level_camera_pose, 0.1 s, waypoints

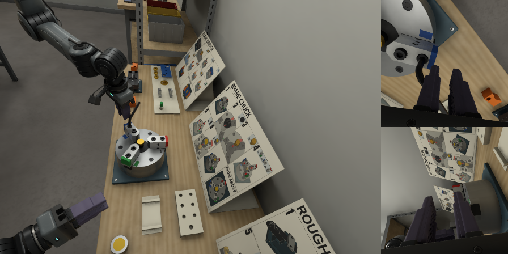R -155 524 216, 77 0 64, 0 100 0, 28. L -168 503 538, 6 99 11, -74 -2 68, 17. Base. Camera 663, 11 70 70, 99 -15 0
R461631304577500564500600500028 L458626384506599511426498568017 B500500500

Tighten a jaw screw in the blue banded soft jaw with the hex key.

L465626388505599509426498567017
